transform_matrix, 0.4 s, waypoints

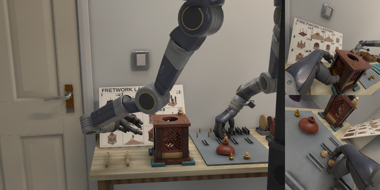R 478 -311 16, 0 0 -100, 27 96 0, 30, tips 15 24 124, 23 69 125, 6 69 125, -10 40 66, -21 40 60. L 502 164 144, -35 -80 -49, -84 51 -22, 51, tips 15 -14 125, 24 -80 126, 6 -80 126, -10 -40 66, -21 -39 59. Base. Camera -661 887 581, 82 -53 -21, -54 -84 -3
right matrix: -0.963 0.270 -0.003 0.478 0.270 0.963 0.004 -0.311 0.004 0.003 -1.000 0.016; gripper: 0.030; thumb: 0.015 0.024 0.124; index: 0.023 0.069 0.125; middle: 0.006 0.069 0.125; ring: -0.010 0.040 0.066; little: -0.021 0.040 0.060
left matrix: -0.421 -0.835 -0.354 0.502 -0.334 0.505 -0.796 0.164 0.844 -0.216 -0.491 0.144; gripper: 0.051; thumb: 0.015 -0.014 0.125; index: 0.024 -0.080 0.126; middle: 0.006 -0.080 0.126; ring: -0.010 -0.040 0.066; little: -0.021 -0.039 0.059
base: 0.000 0.000 0.000

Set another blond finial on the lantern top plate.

right matrix: -0.964 0.267 -0.002 0.477 0.267 0.964 0.003 -0.312 0.003 0.002 -1.000 0.015; gripper: 0.017; thumb: 0.015 0.031 0.124; index: 0.023 0.062 0.125; middle: 0.006 0.063 0.125
left matrix: -0.420 -0.835 -0.354 0.502 -0.333 0.505 -0.796 0.165 0.844 -0.217 -0.491 0.144; gripper: 0.052; middle: 0.006 -0.080 0.125
base: 0.000 0.000 0.001
